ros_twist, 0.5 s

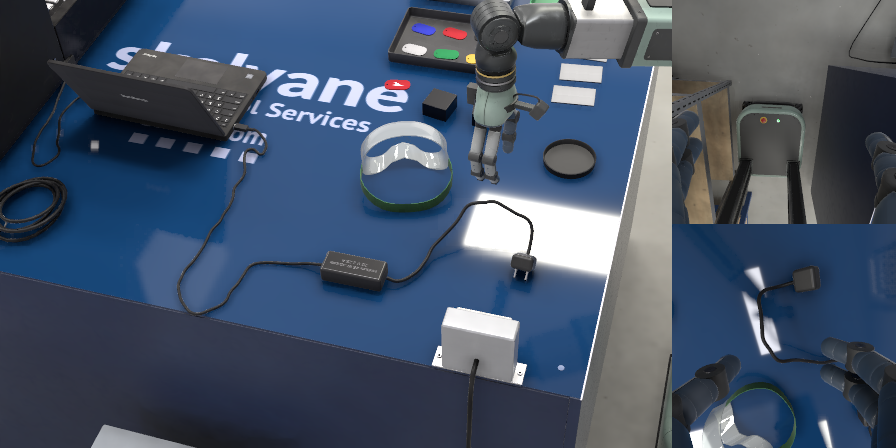R 284 -588 178, 9 6 -99, 98 -19 7, 63, tips 0 -43 146, 12 37 146, -12 37 146. L 553 -73 276, 0 0 -100, 0 -100 0, 126, tips 0 75 145, 12 -74 147, -12 -74 147. Camera 1569 -336 1401, -64 -27 -72, -31 95 -7

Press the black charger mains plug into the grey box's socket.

right_twist: {linear: {x: 0.060, y: 0.077, z: -0.100}, angular: {x: 0.14, y: -0.02, z: -1.76}}
right_gripper: {position: 0.062}
right_thumb: {thumb_x: 0.000, thumb_y: -0.008, thumb_z: 0.002}
right_index: {index_x: 0.000, index_y: 0.020, index_z: 0.001}
right_middle: {middle_x: 0.000, middle_y: 0.020, middle_z: 0.001}
left_twist: {linear: {x: 0.000, y: 0.000, z: 0.000}, angular: {x: 0.00, y: 0.00, z: 0.00}}
left_gripper: {position: 0.126}
left_thumb: {thumb_x: 0.000, thumb_y: 0.000, thumb_z: 0.000}
left_index: {index_x: 0.000, index_y: 0.000, index_z: 0.000}
left_middle: {middle_x: 0.000, middle_y: 0.000, middle_z: 0.000}
